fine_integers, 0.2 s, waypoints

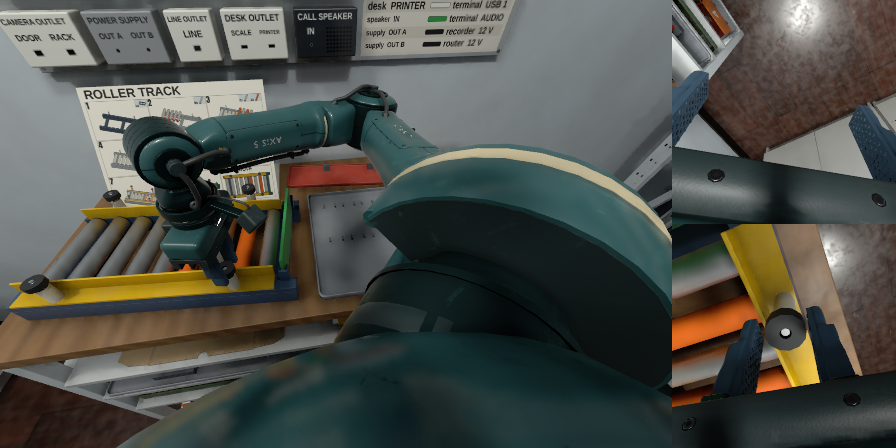R 362 -163 107, 0 0 -100, -54 84 0, 35. L 433 341 256, 0 0 -100, 0 100 0, 110. Base. Head -56 45. Camera 75 -67 451, 40 -58 -71, -83 -56 0
36207,-16268,10748,-8878,30112,59,3512,43318,34057,25649,33,31406,-22,11000,0,0,0,-9705,7857

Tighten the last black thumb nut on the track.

36232,-16222,10766,-9140,30034,59,1562,43292,34033,25674,28,31405,-20,11000,7,13,2,-9678,7856
